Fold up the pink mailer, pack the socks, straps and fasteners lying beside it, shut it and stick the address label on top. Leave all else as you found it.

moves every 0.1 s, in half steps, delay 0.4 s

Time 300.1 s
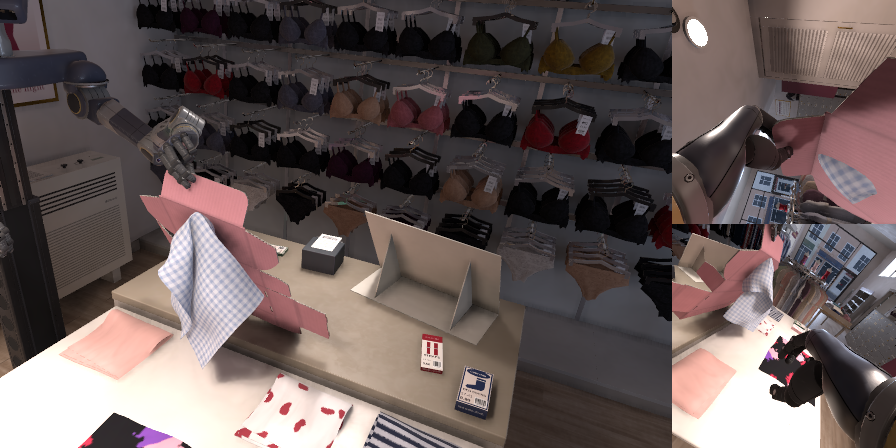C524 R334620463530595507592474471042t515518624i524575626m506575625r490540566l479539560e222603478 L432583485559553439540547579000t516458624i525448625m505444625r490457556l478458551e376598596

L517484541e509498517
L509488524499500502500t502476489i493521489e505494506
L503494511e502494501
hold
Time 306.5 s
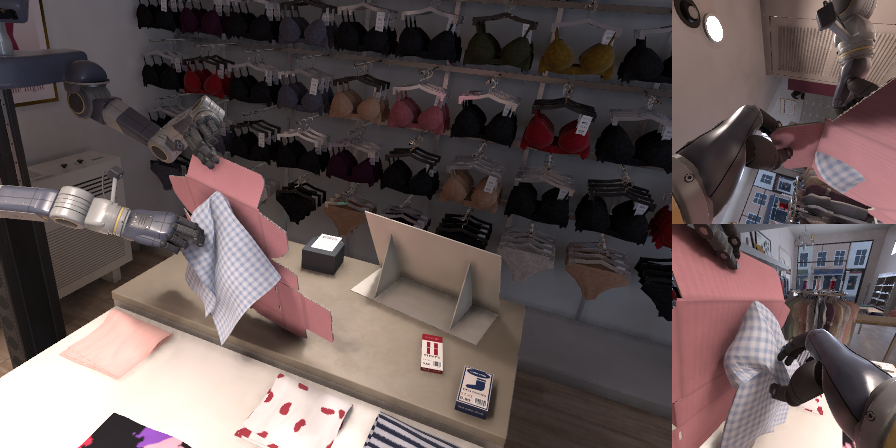C524 R429618481553570548584463461038t515519625i524572626m506572625r490540566l478539560e304603478 L440578500558552437539551577000t514460624i524450625m505445625r490457556l478458551e379599604

Rt500505500i500494500m500495500
Rt499505500i500494500m500495500
R495496503t499505500i500494500m500495500
Rt500506500i500493500m500495500
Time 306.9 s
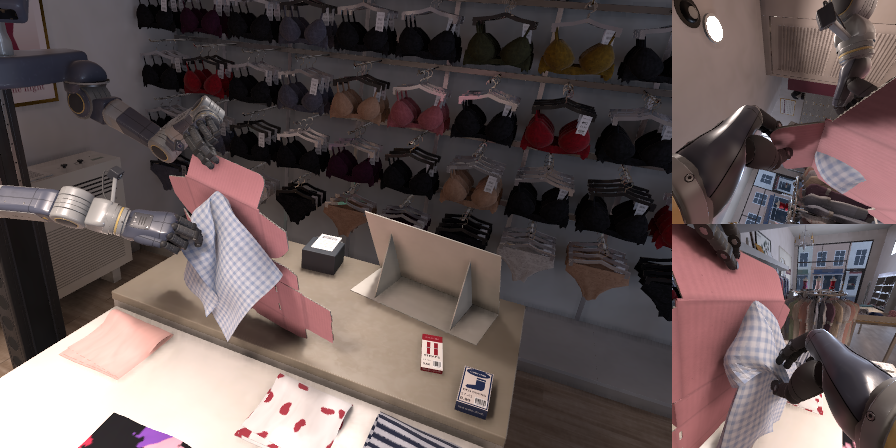C524 R429618481553570548584463461024t516525625i524563626m506565625r490540566l478539560e304603478 L440578500558552437539551577000t514460624i524450625m505445625r490457556l478458551e379599604

Rt500506500i500493500m500495500
Rt500506500i500493499m500494500
Rt500506500i499493498m500494500 L497498503t505474488
Rt500507499m500494499
